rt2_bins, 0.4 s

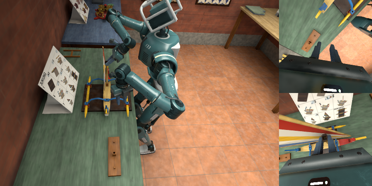R 378 55 284, 67 1 -74, 1 -100 -1, 16. L 299 399 281, 0 0 -100, -90 -44 0, 30. Base. Camera 351 1112 1062, -14 -70 -70, -99 11 9

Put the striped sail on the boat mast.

0 128 128 121 128 128 128 254 128 128 128 128 128 128 186 128 128 128
